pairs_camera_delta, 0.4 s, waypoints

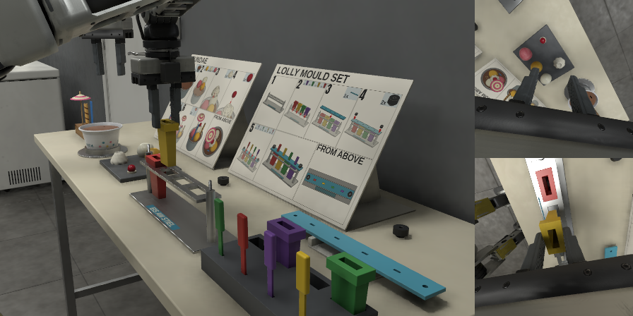R -138 -72 936, 1 96 27, 86 -14 49, 29. L -300 -209 1151, 1 96 28, -95 -7 30, 46. Base. Camera 374, -1 -96 -27

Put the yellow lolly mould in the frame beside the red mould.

R: position x=+1 y=+32 z=+10 rotation rx=+0.3 ry=+0.0 rz=+0.0 grip=-28 | L: position x=+0 y=+0 z=+0 | base forward=+0 left=+0 turn_left=+0.0
